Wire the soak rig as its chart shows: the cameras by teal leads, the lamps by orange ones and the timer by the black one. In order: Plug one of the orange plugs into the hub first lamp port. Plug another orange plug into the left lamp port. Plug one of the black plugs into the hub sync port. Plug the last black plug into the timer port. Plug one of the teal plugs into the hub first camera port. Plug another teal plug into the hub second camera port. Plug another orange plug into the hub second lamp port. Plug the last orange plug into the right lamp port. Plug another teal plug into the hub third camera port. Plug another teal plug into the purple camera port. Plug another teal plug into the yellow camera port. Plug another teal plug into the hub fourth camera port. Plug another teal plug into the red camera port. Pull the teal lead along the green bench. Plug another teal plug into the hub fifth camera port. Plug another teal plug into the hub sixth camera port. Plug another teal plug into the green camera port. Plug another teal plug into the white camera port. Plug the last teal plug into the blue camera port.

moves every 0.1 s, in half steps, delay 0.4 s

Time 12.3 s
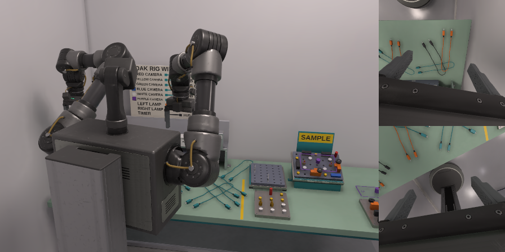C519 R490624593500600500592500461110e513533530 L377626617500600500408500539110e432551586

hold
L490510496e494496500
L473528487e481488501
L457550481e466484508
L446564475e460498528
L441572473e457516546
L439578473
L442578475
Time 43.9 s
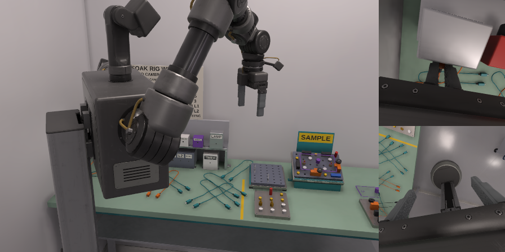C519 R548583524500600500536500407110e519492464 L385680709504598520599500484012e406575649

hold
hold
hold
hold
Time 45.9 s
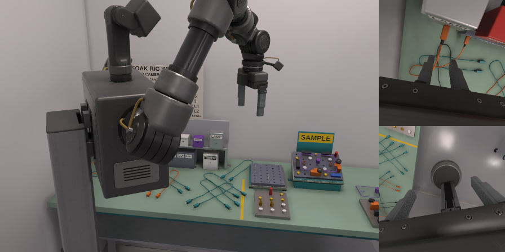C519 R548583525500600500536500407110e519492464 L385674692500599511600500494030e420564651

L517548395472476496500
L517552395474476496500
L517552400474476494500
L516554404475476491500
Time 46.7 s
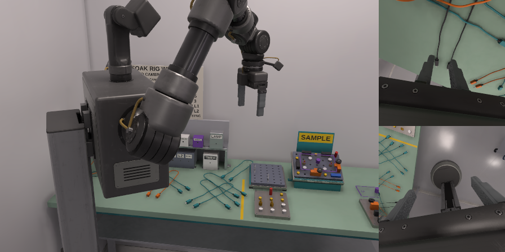C519 R548583525500600500536500407110e519492464 L392693651507597475596500528030e413571651

hold
L502500499
hold
hold
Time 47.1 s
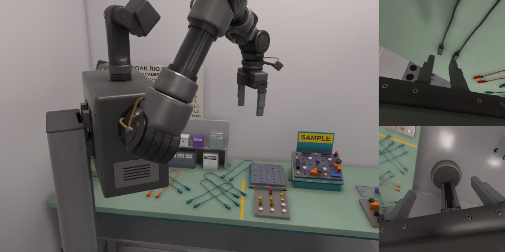C519 R548583525500600500536500407110e519492464 L394702637516592463591500541030e401577647

L506520489500504500493
L510542478500506500500
L513550475500506500500e467540483
Re497504497 L511544480500506500500e482538488
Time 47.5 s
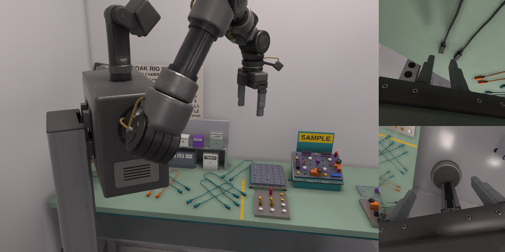C519 R548583525500600500536500407110e519492464 L394703636517591463591500541030e401578647

L508536488
L508534492
L503532492
L500526496
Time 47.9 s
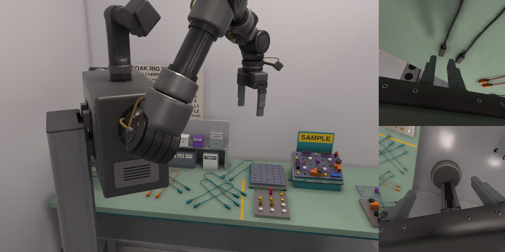C519 R548583525500600500536500407110e519493464 L396710633516591462592500538023e395584644

L501516497
L501506497
L500500500
L500500500503500501477
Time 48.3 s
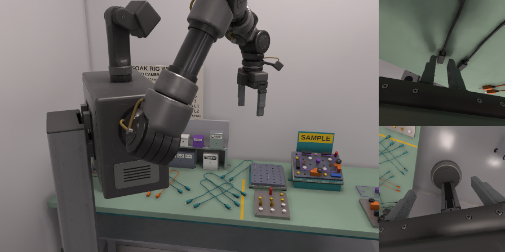C519 R548583525500600500536500407110e519492464 L397717631515591462593500537023e393590642

hold
L500498500500500500500
hold
hold
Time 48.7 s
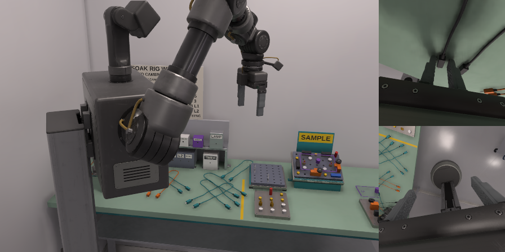C519 R548583525500600500536500407110e519492464 L397718631515591462593500537023e392591642

hold
L500470500500510500500
L500440500500518500500
L504418500500526500500
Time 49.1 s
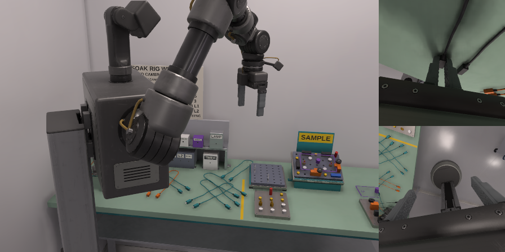C519 R548583525500600500536500407110e519492464 L397718631515591462593500537012e392591642

L512414504500528500500
L524408510500534500500
L532404515498540501500e563406517
L537402517498542501500e572406511
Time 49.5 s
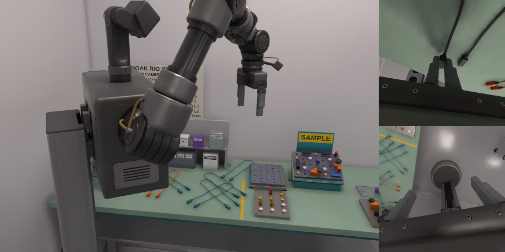C519 R548583525500600500536500407110e519492464 L397709631511592461596500527012e398581646

L538404519498542501500e573408504
L539412516498540501500
L540420513497540499500
L538432512500542500500
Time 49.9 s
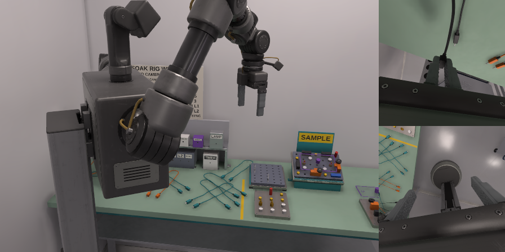C519 R548583525500600500536500407110e519492464 L403690634500592460600500501012e411562650

L538444514500542500500
L538454512500542500500
L537462511498542501500
L540468512500542500500
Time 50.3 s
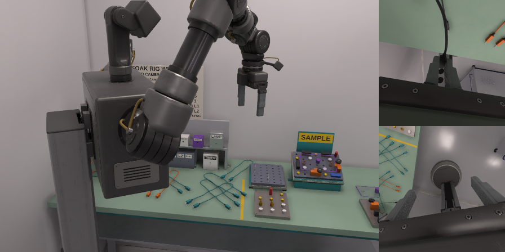C519 R548583525500600500536500407110e519492464 L411674637489592461596500473012e426547648

L539472510500540500500
L539476510500542500500e560480483
L538480508500542500500e556482483
L536482509500542500500e565486479
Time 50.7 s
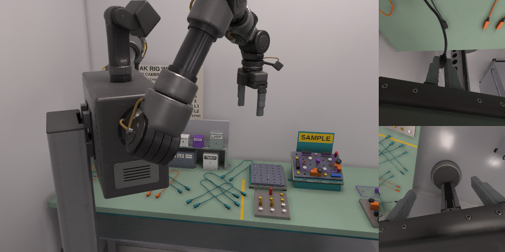C519 R548583525500600500536500407110e519492464 L419666639478591466584500446012e440539646

L538484508500540500500e588490472
L538488508500542500500e608498463
L540490507500542500500e613508459
L540490507500542500500e609514454
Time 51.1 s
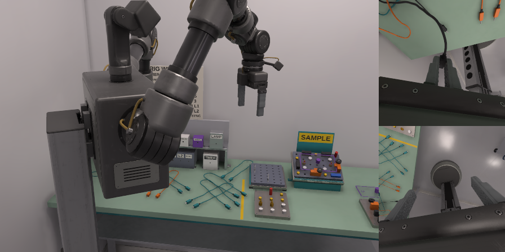C519 R548583525500600500536500407110e519492464 L426661641469591474565500424012e453535642

L537492506500540500500e605516450
L537494506499540498500e599524446
L538496508499542498500e595528441
L538498508500542500500e589534439
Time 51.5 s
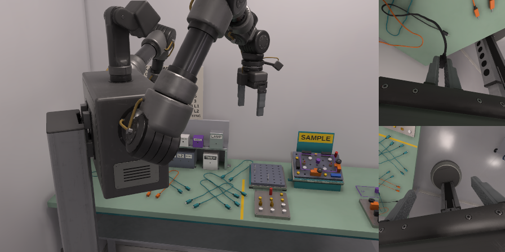C519 R548583525500600500536500407110e519492464 L434659643462591484540501409012e475536634

L537498506500542500500e584538437
L537500506500542500500e578542437
L538502508500542500500e563534443
L538504508500542500500e545522453
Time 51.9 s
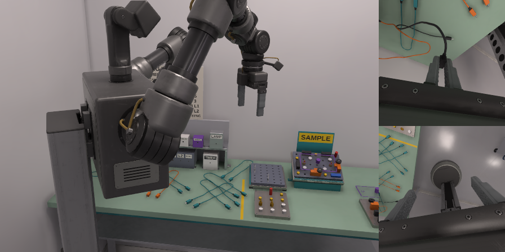C519 R548583525500600500536500407110e519492464 L442658644460591495513500401012e494541622

L539504510500540500500e541524453
L537506511499540498500e541532453
L537506511500542500500e532528458
L540508512502542499500e528520462
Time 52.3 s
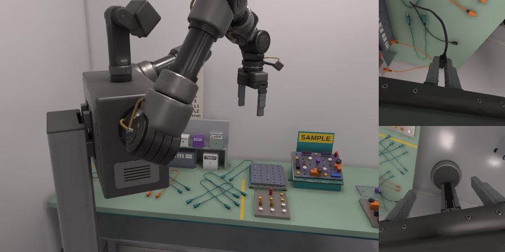C519 R548583525500600500536500407110e519492464 L449659646459591507483500401012e507548610

L540510512502542499500e520516470
L538514514500542500500e521524472
L538518514500540500500e525542466
L540520518500542500500
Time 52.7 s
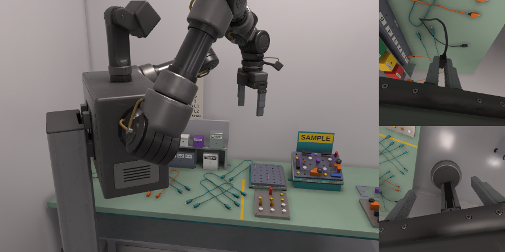C519 R548583525500600500536500407110e519492464 L457660648463591518456500410012e514553602

L541522520500542500500
L542526522500542500500
L542530522499542498500
L540536524499542498500
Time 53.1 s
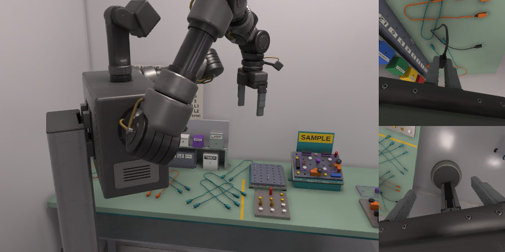C519 R548583525500600500536500407110e519492464 L465664651470591528432500426012e518560595

L543544530502542499500
L543554534502540499500
L543564541500542500500
L544576549500542500500e490588513
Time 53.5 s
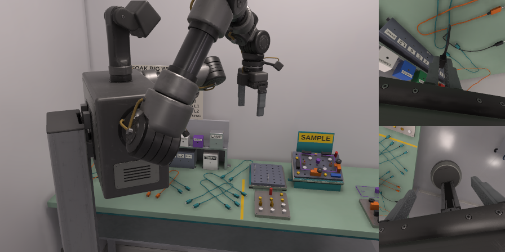C519 R548583525500600500536500407110e519492464 L474669655479591535414500449012e519567594

L545588555500542500500
L545594555499540498500
L543592556501540497500
L539580551502534499500
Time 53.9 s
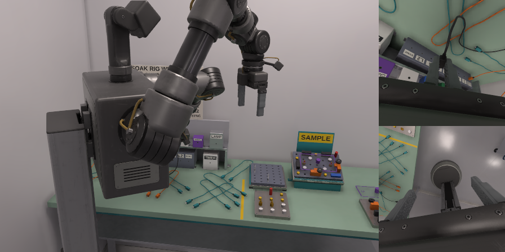C519 R548583525500600500536500407110e519492464 L482682663490591540403500476012e519580596

L531566548502530499500e464560533
L522544543502520499500
L513528540501514497500
L508516540500510500500
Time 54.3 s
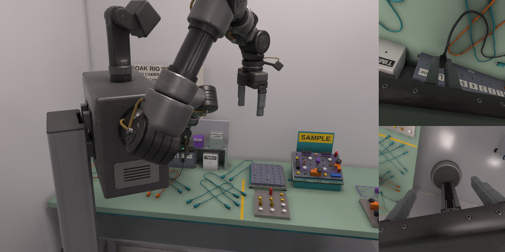C519 R548583525500600500536500407110e519492464 L491700674501591540400500503012e513598601

L503512538500508500500
L504508524
hold
hold
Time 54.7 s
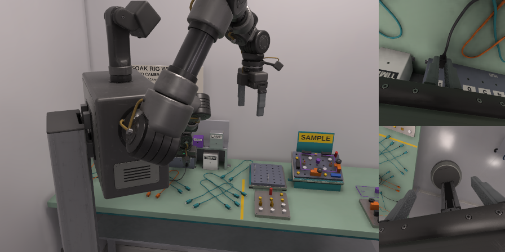C519 R548583525500600500536500407110e519492464 L494708682506591540401500514012e506605607

hold
hold
hold
L501500508
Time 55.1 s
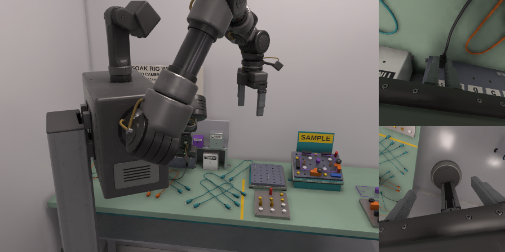C519 R548583525500600500536500407110e519492464 L495709686507591540401500516012e504607610

L502500516502500499500
L503500518
L504498516
L504498514
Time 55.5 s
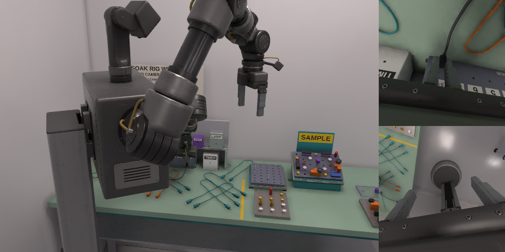C519 R548583525500600500536500407110e519492464 L495709686507591540401500516012e504607610

L502498516
L501498519
L503496523
L503498523
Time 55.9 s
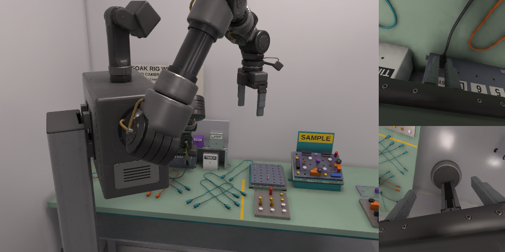C519 R548583525500600500536500407110e519492464 L496709689507591541401500516012e502607612

L504498524
hold
L504498520
hold
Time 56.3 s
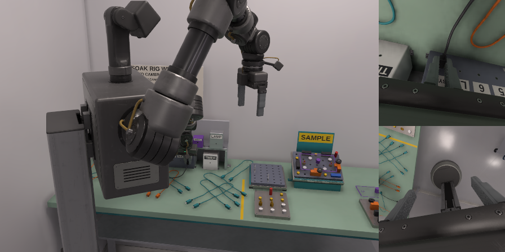C519 R548583524500600500536500407110e519492464 L496709691506592539401500516012e500608615

L502498514
L502498504
L500496494e514492488
L499496492
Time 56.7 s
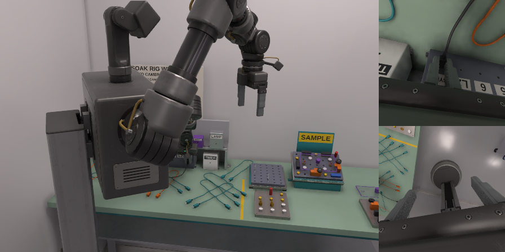C519 R548583524500600500536500407110e519492464 L496709692506592539401500516012e499608616

hold
hold
hold
hold
L499496492498500501513
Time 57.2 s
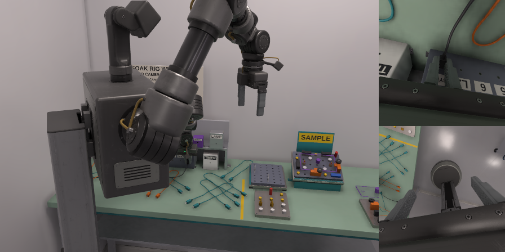C519 R548583526500600500536500407110e519492464 L496709692507591541401500516012e500607614

hold
hold
hold
hold
